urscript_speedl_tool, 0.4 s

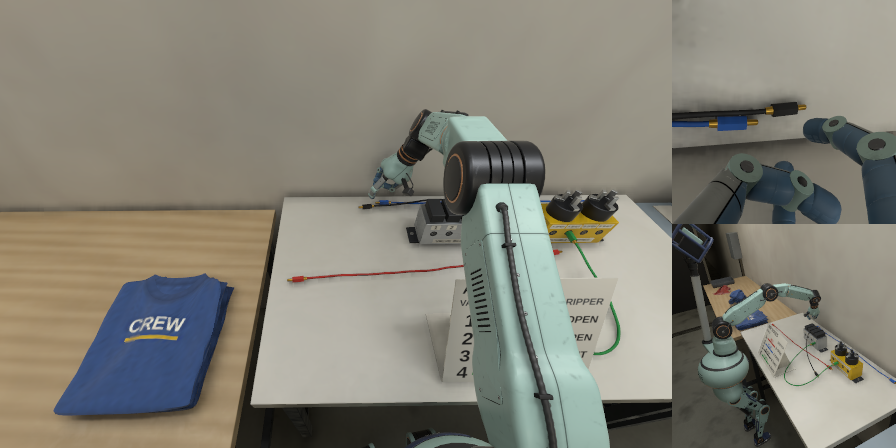R 133 592 673, -38 92 12, -88 -40 27, 38, tips 0 29 103, 22 13 147, -23 13 147. Base. Camera 670, 0 74 67, 100 0 0

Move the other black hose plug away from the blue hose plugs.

speedl(in_tool([0.002, -0.007, 0.063, 0.00, 0.00, 0.00]), a=5)
rq_move(187)
set_thumb([0.000, 0.000, 0.000])
set_index([0.000, 0.000, 0.000])
set_middle([0.000, 0.000, 0.000])
set_base([0.000, 0.000, 0.000])
